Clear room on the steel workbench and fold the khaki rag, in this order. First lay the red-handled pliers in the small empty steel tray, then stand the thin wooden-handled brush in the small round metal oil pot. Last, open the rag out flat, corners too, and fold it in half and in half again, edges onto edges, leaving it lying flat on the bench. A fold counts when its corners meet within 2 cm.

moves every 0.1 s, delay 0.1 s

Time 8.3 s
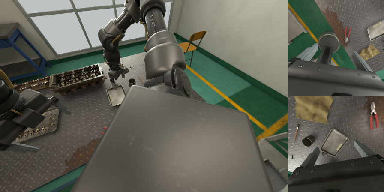C553 R456626374500600500468500405110e502516381 L427579275500600500532500595110e413493215

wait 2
R502500502
R506500505500499500500
R510501508501498501500
R514502511501498501500
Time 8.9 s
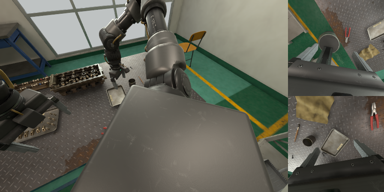C553 R457626375500600500469500405110e504516382 L427579275500600500532500595110e414493215

R518503512500497501500
R522505513500496501500
R525507512500495501500e529510504
R527511510499494501500
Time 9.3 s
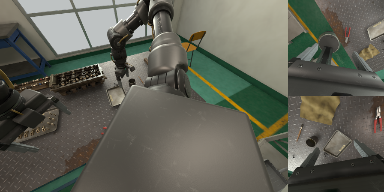C553 R464627380498600500473500404110e513519383 L427579275500600500532500595110e413493215

R528515507498492501500
R529520502498491501500
R528525496497489502500e535533504
R524529489495486502500e534539504
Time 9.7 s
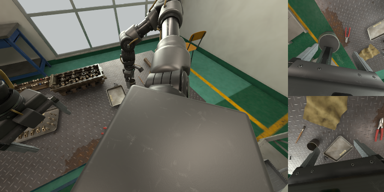C553 R475634382497600497484497401110e525526385 L427579275500600500532500595110e413493215

R520534481494483503500e528545502
R514537474493480503500e520548501
R507540464492477504500e516555501
R499539457492474505500
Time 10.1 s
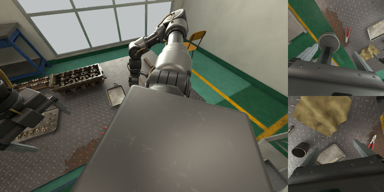C553 R482645376494599489505489401110e537542386 L427578275500600500532500595110e413493215

R490539449492470507500e497557499
R485537444492467508500e488558497
R476532441492464509500e477556496
R474528438493461510500e468553494
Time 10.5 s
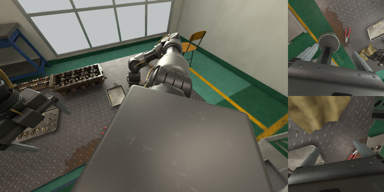C553 R478662354493596473550480415110e537565386 L427578275500600500532500595110e413493215

R469522438494459512500e459547493
R468516438496457512500e452542492
R468511441498455513500e444534491
R469506446499453514500e440524490
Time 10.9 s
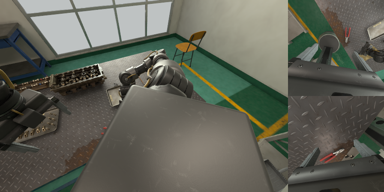C553 R466671329497593463590486458110e522585383 L427579275500600500532500595110e413493215

R471502452501453514500e438516488
R472500459503453514500e436509486
R475498466505455513500e437502485
R476496474506455512500e438495484
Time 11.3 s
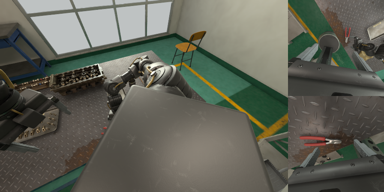C553 R455672311503594465598505521110e498592378 L427579275500600500532500595110e414493215

R478494481507458511500e443490483
R479493487508460510500e446484483
R481493492509463509500e451481483
R483493497510465508500e456480483
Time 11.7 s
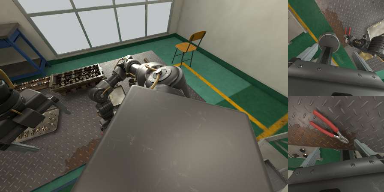C553 R447670304505597477569513571110e475589372 L427579275500600500532500595110e414493215

R484493501510469507500e462479484
R485492503509473506500e468479485
R487493505508477505500e474481487
R489494505507481504500e479483489
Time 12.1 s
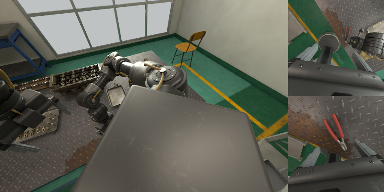C553 R440667305503600491533507594110e459581365 L427579275500600500532500595110e414493215

R491495505506486503500e483486490
R493495504505490501500
R496497503503494501500
hold
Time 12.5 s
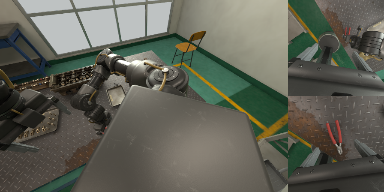C553 R437665307500600499515500599110e452575362 L427579275500600500532500595110e414493215

R500500500
hold
hold
hold
R500507500500500500495e497498497
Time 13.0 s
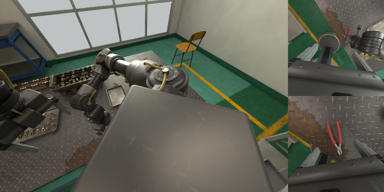C553 R437665307500600500514500599110e452575361 L427579275500600500532500595110e413493215

R501514500500499500486e496499496
R501523501e498507495
R502527501500500500491
R502531501
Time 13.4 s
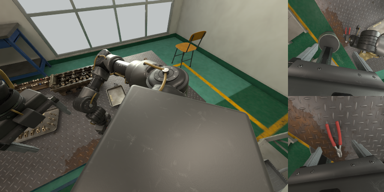C553 R437671307500600500513500599089e451575360 L427579275500600500532500595110e413493215

R502530500500499500494
R501528500
R501525500
R501519500
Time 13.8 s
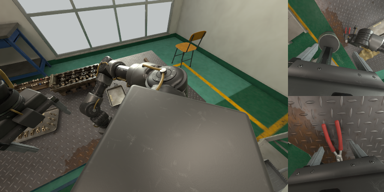C553 R438682307500600500512500599081e453583359 L427579275500600500532500595110e414493215

R501514500
R501508500
hold
hold
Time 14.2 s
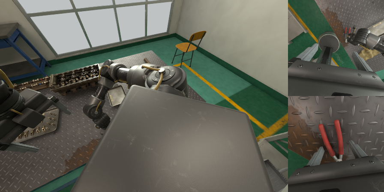C553 R438688307500600500512500599081e454587358 L427579275500600500532500595110e414493215

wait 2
R500500500501500500460
R500500500501500500460
R499500500500500500460
R500500500500500500460
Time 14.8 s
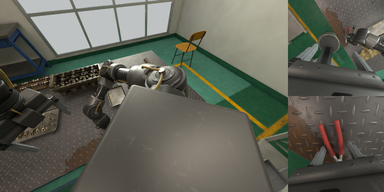C553 R438688307500600501512499599061e454587357 L427579275500600500532500595110e414493215

R500500501500500500460
R500500500500500500490
R500500500500500500490
R500500500500500500490
R500499500
R500492500
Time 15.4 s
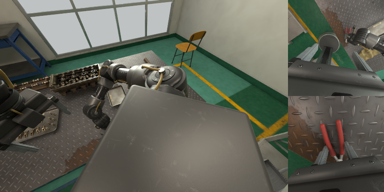C553 R438688307500600500512500599052e454587357 L427579275500600500532500595110e414493215

R499484501
R499473505500501500500
R499468511500503500500
R498471519500511500500
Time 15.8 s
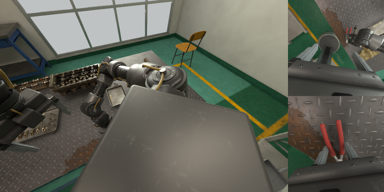C553 R438681308500600500513500599052e454584359 L427579275500600500532500595110e414493215

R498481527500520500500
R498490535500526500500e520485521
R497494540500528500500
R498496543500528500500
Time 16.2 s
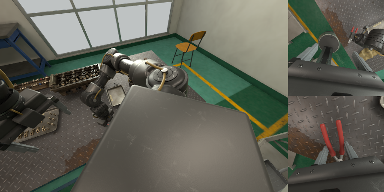C553 R436674320500600500540500592052e459577367 L427579275500600500532500595110e414493215

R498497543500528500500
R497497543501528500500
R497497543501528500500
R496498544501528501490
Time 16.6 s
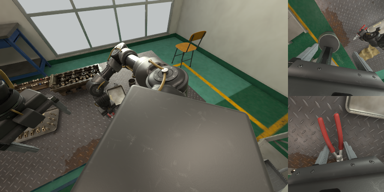C553 R435673337501600501572499570042e469573375 L427579275500600500532500595110e413493215

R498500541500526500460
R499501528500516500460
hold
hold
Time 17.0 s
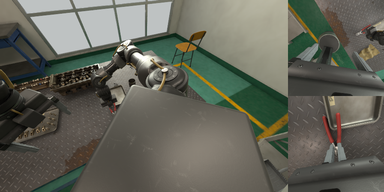C553 R434673350500600500588500547005e477572379 L427579275500600500532500595110e413493215

hold
R500500500500500500540
R500500501500500500540
R500500501500500500540
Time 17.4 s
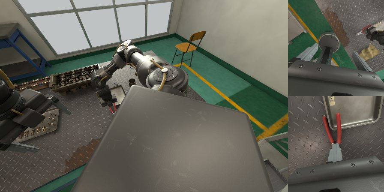C553 R435673350500600500588499547000e477572379 L427579275500600500532500595110e414493215

R500500500500500500540
R500499499500500500540
R500499499500500500540
hold
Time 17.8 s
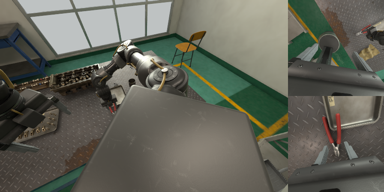C553 R434673350500600500588499547058e477572379 L427579275500600500532500595110e414493215

hold
hold
R500500500
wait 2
R499502501501501498500
R494505504503503493500
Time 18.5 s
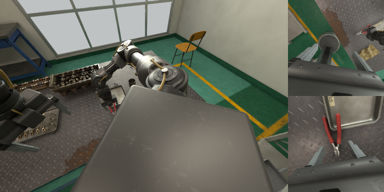C553 R434673350500600500588500547077e477572379 L427579275500600500532500595110e414493215

R491510507505505489500
R490516507506505489500
R495521506505504492500
R499522504502502496500
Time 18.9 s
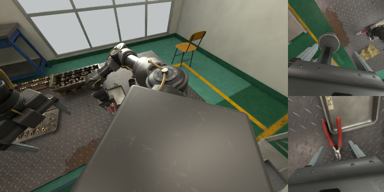C553 R432676352510599504590489543077e467574373 L427579275500600500532500595110e413493215

R503520503
R503516502
R502512501501500500500
R501506500
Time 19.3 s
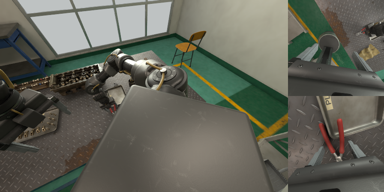C553 R432685354516599507590483540077e464579369 L427579275500600500532500595110e413493215

hold
hold
hold
R500501500500500500483
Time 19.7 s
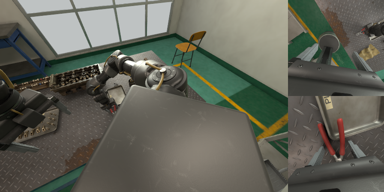C553 R432686354516598508590482540077e464581369 L427579275500600500532500595110e414493215

R500502500500500500460
R500502500500500500460
R500501500500500500460
R500500500500500500490
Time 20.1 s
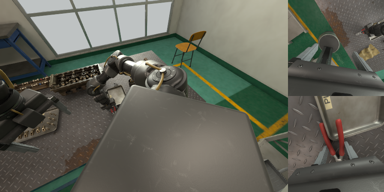C553 R432687354516598508590482540050e464581369 L427579275500600500532500595110e414493215

R500500500500500500490
R500500500500500500490
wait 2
R500499500
R499493500
R499484500
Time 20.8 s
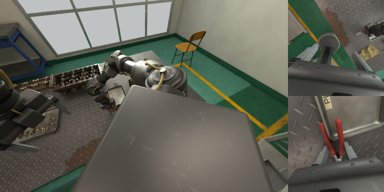C553 R432687354516598508590482540050e464581369 L427579275500600500532500595110e413493215

R499474503
R501468509499500501500
R500471522498499505500
R500479533496499508500
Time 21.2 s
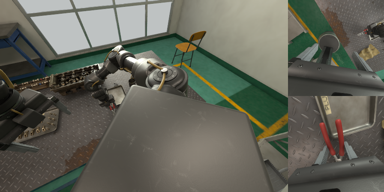C553 R432677356515599507590484540050e466576372 L427579275500600500532500595110e414493215

R500489541495498510500
R500496545496498509500e532490517
R501502546497499507500e523494511
R500504546498500504500
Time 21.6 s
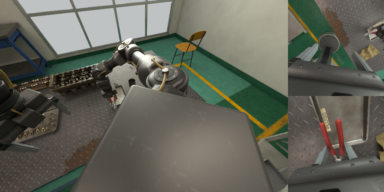C553 R432673372503600501590497543050e479570380 L427579275500600500532500595110e413493215

R501506545499500502500
R501507542
R501507534501500501500
R500505524
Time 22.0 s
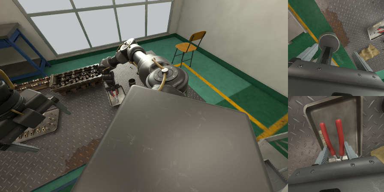C553 R432676390500600499590500543050e482571381 L427579275500600500532500595110e413493215

R500502513
hold
hold
hold
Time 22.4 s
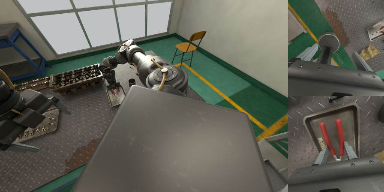C553 R432678394500600500590500543050e480572380 L427579275500600500532500595110e414493215

hold
R500505500
R501511500
R501517499
R500517499
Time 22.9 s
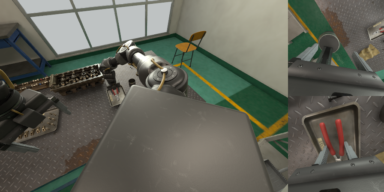C553 R432680394500600500590500543050e480573380 L427579275500600500532500595110e413493215

R500515500
R500511500
R500506500
R500502500500500500510
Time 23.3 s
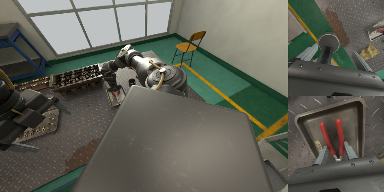C553 R432686394500600500590500543050e478578377 L427579275500600500532500595110e413493215

hold
hold
hold
R500500500500500500513
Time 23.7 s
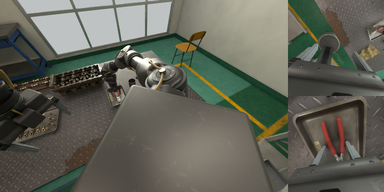C553 R432687394500600500590500543060e477578377 L427579275500600500532500595110e413493215

hold
hold
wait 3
R500491500
R501481500500500500497
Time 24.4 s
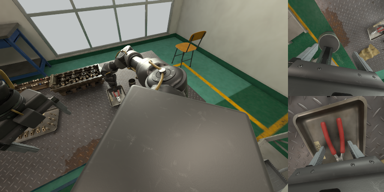C553 R432687394500600500590500543073e477578377 L427579275500600500532500595110e413493215

R505466504
R511456508500500500483
R520452516502500500500
R528457523503500501480
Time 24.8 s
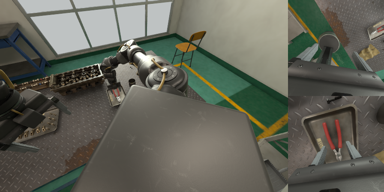C553 R434675396500600500590500543055e483571381 L427579275500600500532500595110e414493215

R535465529503500501500
R540471534503500502494e543478512
R543479536503500502500
R545485537504500502500
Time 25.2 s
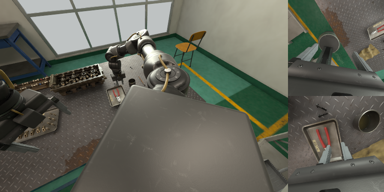C553 R447660407498600505590500543032e499561387 L427579275500600500532500595110e413493215

R546492537504500501500
R546498538504500501500
R545506538504499501500
R545513537504499502500
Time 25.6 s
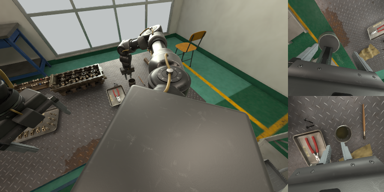C553 R464656422495599510590500543032e514558389 L427578275500600500532500595110e413493215

R542522535504500502500
R540529533504500502500
R535534530504500502500
R530535525504500502500
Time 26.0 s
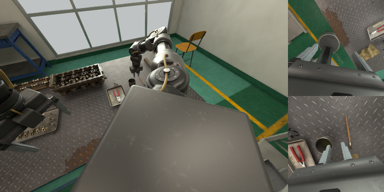C553 R481664436493599514590500544032e521560388 L427578275500600500532500595110e413493215

R522529519503500501500
R515521512503500501500
R507511506
R503504502501500500500
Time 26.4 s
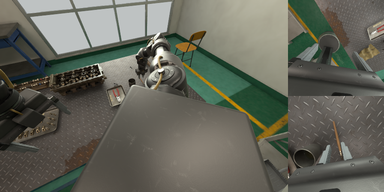C553 R490675443492598518590500544032e520567388 L427579275500600500532500595110e413493215

hold
hold
hold
hold
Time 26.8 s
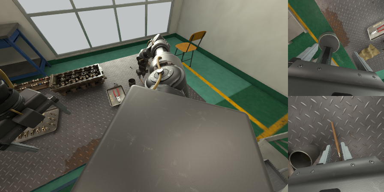C553 R491677445491598519590500544032e519568388 L427579275500600500532500595110e413493215

R500508501
R499516503
R499523505
R499523506500501501500
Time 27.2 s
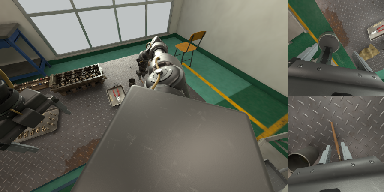C553 R491681445491598519590500544032e517571387 L427578275500600500532500595110e413493215

R499521504
R499515503
R500508501
hold
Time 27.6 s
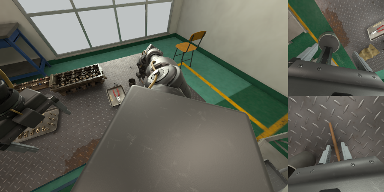C553 R491688447491598518590501543032e511580385 L427579275500600500532500595110e413493215

hold
hold
R500500500500500500495
hold
R499500501
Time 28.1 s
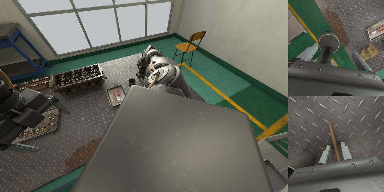C553 R491688447491598519590500543032e511581385 L427579275500600500532500595110e413493215

R499500501500500500495
hold
R500500500500500500495
hold
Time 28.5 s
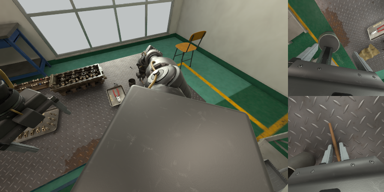C553 R491688447491598519590500543022e510581384 L427579275500600500532500595110e413493215

R500500499500500500495
hold
R500500500500500500496
R500500500
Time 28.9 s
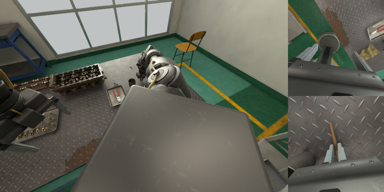C553 R491688447491598519590500543012e511581384 L427579275500600500532500595110e414493215

hold
hold
R500500499500500500497
R500499499
R500493499
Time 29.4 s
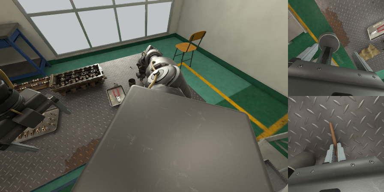C553 R491688447491598518590500543010e511581384 L427579275500600500532500595110e414493215

R500484500
R498469499501499500500
R496458497502500500500
R491449497509503502500
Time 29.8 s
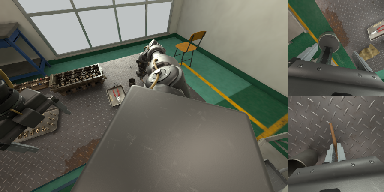C553 R490681447491598519590500544010e514574386 L427579275500600500532500595110e414493215

R486447497518507504500
R480447495525510505500
R475450494528511506500
R472459494529511507500
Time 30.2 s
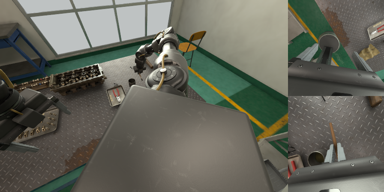C553 R484660445489589544594495534010e530560388 L427578275500600500532500595110e413493215

R473469495530511508500
R476480495530511508500e482505503
R479488496530512508500e470511505
R480492496529511507500e460517504
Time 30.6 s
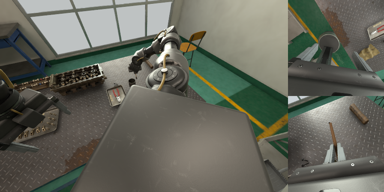C553 R475649443490564576598494518010e533559387 L427579275500600500532500595110e413493215

R483496495527510506500
R486497496521508505500
R490499496515506504500
R496499498508503502500
